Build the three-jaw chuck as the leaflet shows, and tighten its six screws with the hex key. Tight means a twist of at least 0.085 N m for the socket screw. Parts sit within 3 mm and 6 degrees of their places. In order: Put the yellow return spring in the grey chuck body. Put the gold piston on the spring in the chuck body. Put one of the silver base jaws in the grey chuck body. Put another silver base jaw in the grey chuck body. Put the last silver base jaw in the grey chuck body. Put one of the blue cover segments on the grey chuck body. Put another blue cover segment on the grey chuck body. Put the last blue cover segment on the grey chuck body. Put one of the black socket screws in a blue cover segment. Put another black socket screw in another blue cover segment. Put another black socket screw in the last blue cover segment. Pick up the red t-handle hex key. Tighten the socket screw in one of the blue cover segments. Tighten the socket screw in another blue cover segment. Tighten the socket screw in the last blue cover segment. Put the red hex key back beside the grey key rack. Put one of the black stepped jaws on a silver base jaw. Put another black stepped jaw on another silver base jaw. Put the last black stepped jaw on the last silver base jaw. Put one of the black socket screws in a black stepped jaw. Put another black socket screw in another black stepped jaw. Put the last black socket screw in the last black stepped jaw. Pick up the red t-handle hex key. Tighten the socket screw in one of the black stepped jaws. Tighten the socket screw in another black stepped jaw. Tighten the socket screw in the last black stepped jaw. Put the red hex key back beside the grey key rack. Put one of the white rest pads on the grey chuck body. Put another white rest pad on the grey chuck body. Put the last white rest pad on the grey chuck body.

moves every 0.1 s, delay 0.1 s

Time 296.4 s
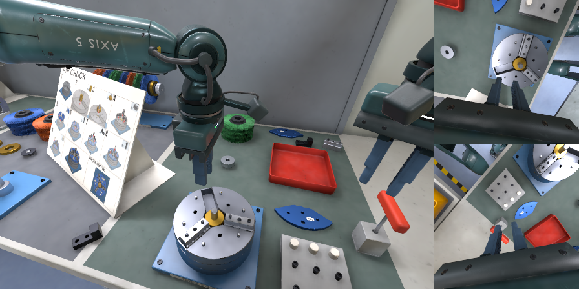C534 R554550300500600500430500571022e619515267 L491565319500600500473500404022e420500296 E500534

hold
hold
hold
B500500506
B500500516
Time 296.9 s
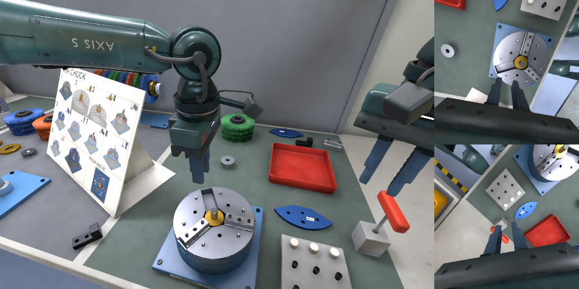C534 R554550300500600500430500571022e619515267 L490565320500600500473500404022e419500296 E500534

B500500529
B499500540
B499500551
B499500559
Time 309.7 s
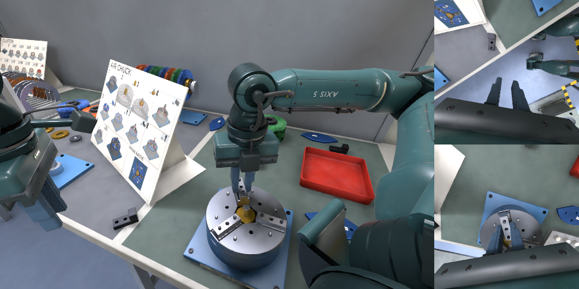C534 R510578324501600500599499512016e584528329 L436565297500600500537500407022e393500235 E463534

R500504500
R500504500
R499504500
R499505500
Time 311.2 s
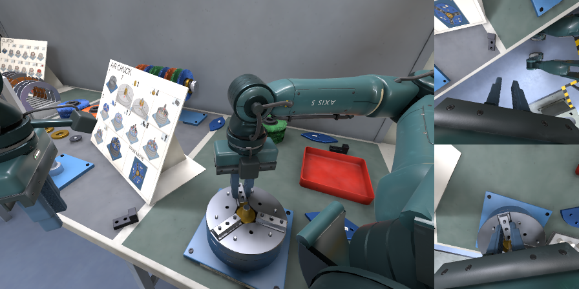C534 R510582324501600500599499512020e585529329 L436565297500600500537500407022e393500235 E463534

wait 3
R500496500
R500486500
R504478502
R513477509502502499500
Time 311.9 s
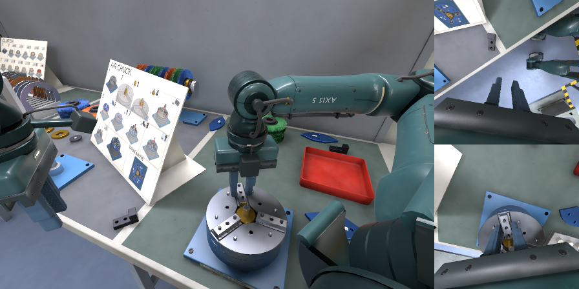C534 R510578324501600500599499512022e585528328 L436565297500600500537500407022e393500235 E463534

R523483520504504499500
R530492534506505498500
R528499547507507497500
R517501556508508497500
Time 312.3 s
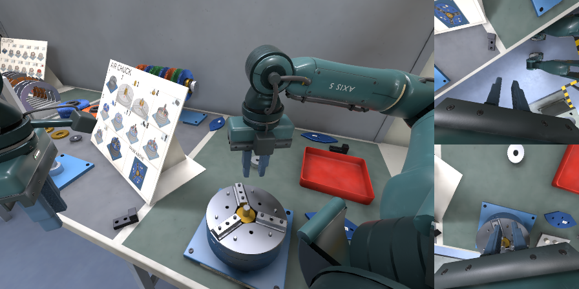C534 R520572334503600506600497506022e592533323 L436565297500600500537500407022e393500235 E463534

R507500561509507497500
R498500563509507497500
R494500564510507498500e481488514
R492500564510507498500e478486515
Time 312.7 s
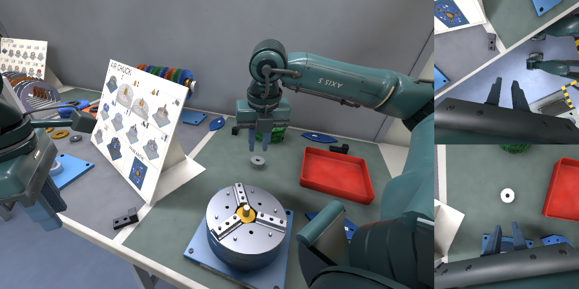C534 R523572356507599515600493495022e589532325 L436565297500600500537500407022e393500235 E463534

R491499563509506498500e474486516
R490499563509506499500
R489500562510507499500
R489500563510507499500
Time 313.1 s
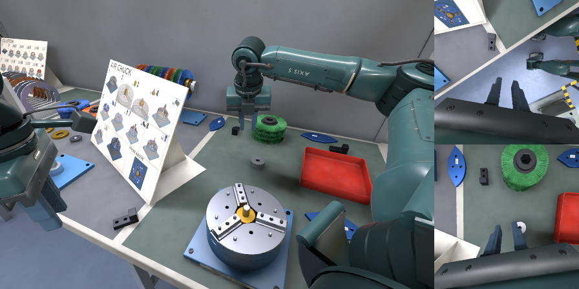C534 R520572386512595528598492483022e576526334 L436565297500600500537500407022e393500235 E463534

R486502562510506499500
R482506562511506500500
R477511559511507500500
R472517553512507500500e447505513
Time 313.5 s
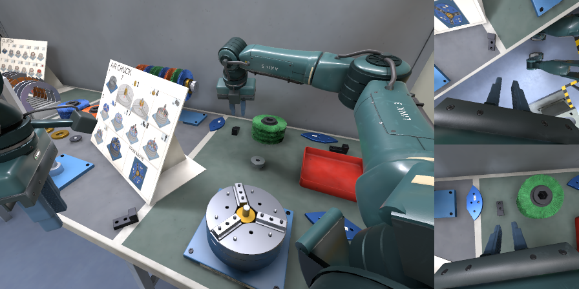C534 R514574412517591539596494473022e558526340 L436565297500600500537500407022e393500235 E463534

R467523544512507500500
R465526533511506500500
R467526523509505500500
R474520514507503500500
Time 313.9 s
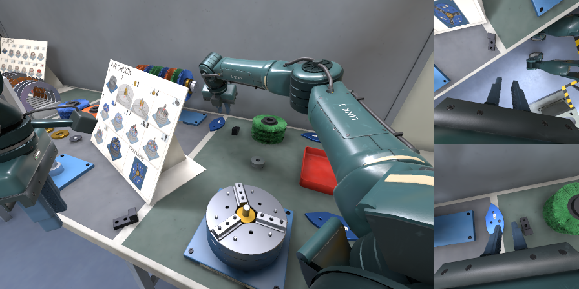C534 R502584428522584549593498463022e536531343 L436565297500600500537500407022e393500235 E463534

R482513507
R490507503502500501500
hold
hold
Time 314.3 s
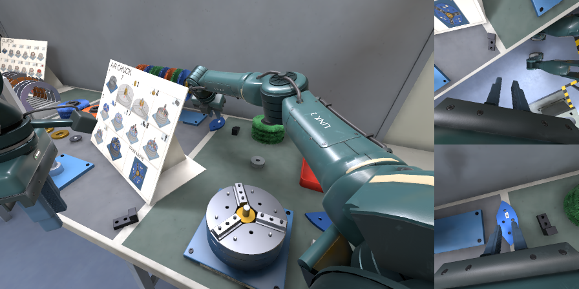C534 R496588431522582553592500461022e530534343 L436565297500600500537500407022e393500235 E463534

R501504502501500500540
R502507504501500499540
R502509505500500499540
R501509505500500500539
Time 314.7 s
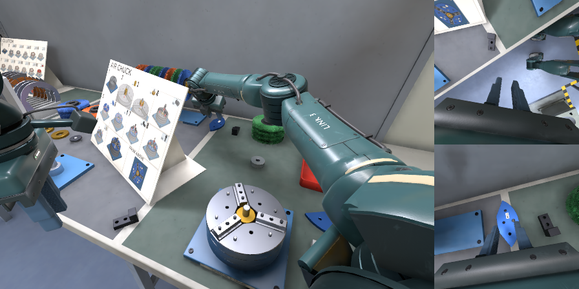C534 R496590432523581553592500461042e529536343 L436565297500600500537500407022e393500235 E463534

R502509505500500500500
R502509505
R502510506
R503511507
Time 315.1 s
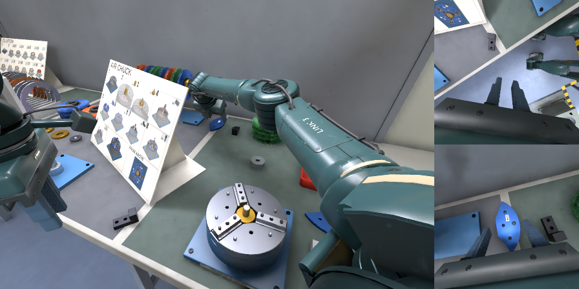C534 R497594434523582553592500461076e526539343 L436565297500600500537500407022e393500235 E463534

R503512508
R503512508
R501507505
hold
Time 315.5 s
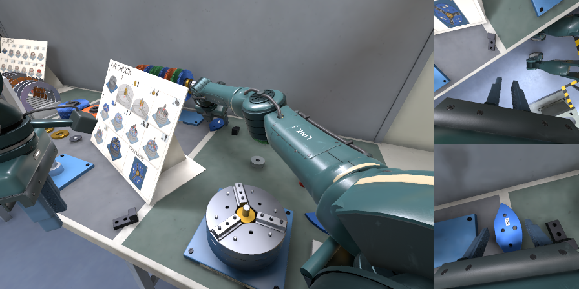C534 R499599437523582553592499461076e520544341 L436565297500600500537500407022e393500235 E463534

R501500500
hold
hold
R500500500500500500460
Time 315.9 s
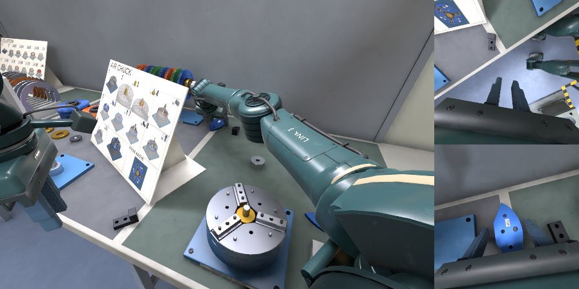C534 R499599437523581553592500461076e520544341 L436565297500600500537500407022e393500235 E463534

R500500500500500500460
R500500500500500500460
R500500500500500500460
R500500500500500500490
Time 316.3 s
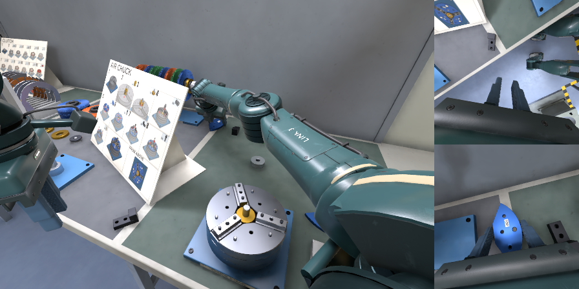C534 R499599437523581553592500461058e520544341 L436565297500600500537500407022e393500235 E463534

R500500500500500500490
R500500500500500500490
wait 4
R500494500
R500487499500499499500
R503476494498496498500
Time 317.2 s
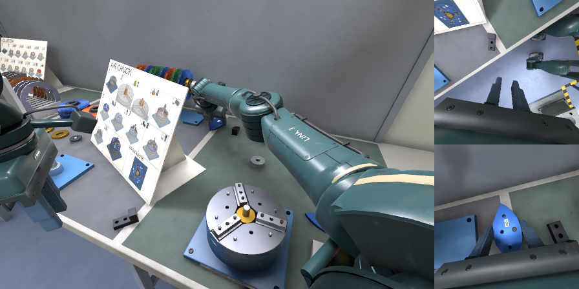C534 R499598437523581553592499461058e520543341 L436565297500600500537500407022e393500235 E463534

R506469488494492496500
R512471477489485494500
R515479467485477492500
R519483462483473491500
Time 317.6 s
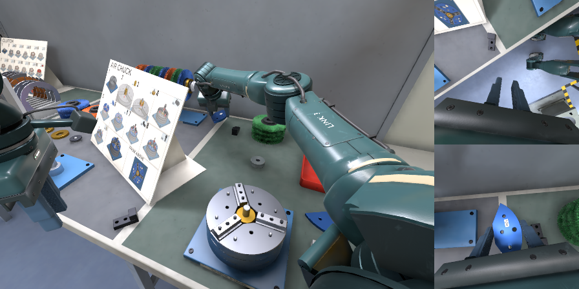C534 R502587430521585548597489477058e532534343 L436565297500600500537500407022e393500235 E463534

R519484461482471492500
R518484459482470493500
R517486459483470494500
R515486458484469495500e533490491
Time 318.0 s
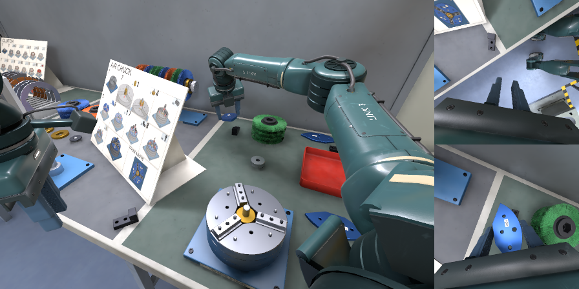C534 R511579412513594530593478528058e556527341 L436565297500600500537500407022e393500235 E463534

R512487458485469496500e530493490
R510488456485468498500
R508489455485468499500
R506490455486468500500
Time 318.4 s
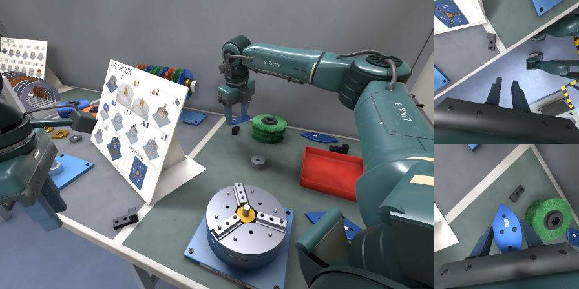C534 R515575396507598516574484565058e566525338 L436565297500600500537500407022e393500235 E463534

R504490454486467502500
R503491453487467504500
R501492453488468505500
R499493452488467506500
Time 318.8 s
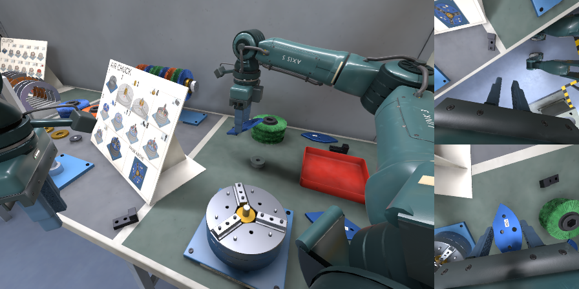C534 R516570374499600497531503595058e577528333 L436565297500600500537500407022e393500235 E463534

R497494453489467507500
R495495454489468509500
R493496454490468510500e510503494
R491498454490468512500e509501494
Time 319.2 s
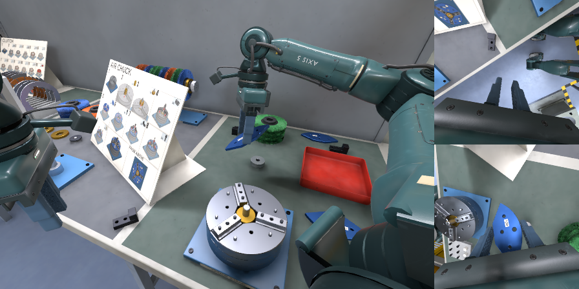C534 R515568357493598482489517598058e582530331 L436565297500600500537500407022e393500235 E463534

R488499454491469513500e508503495
R485501455491469515500
R483503456492470516500
R481503456493470517500
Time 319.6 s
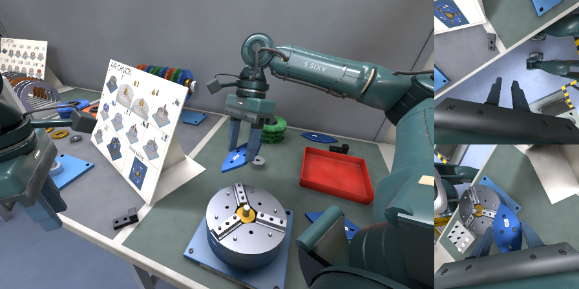C534 R508569336485592463440521577058e585532328 L436565297500600500537500407022e393500235 E463534

R480504457493471518500
R481505460494474518500
R483506464495477517500
R488509475496484513500
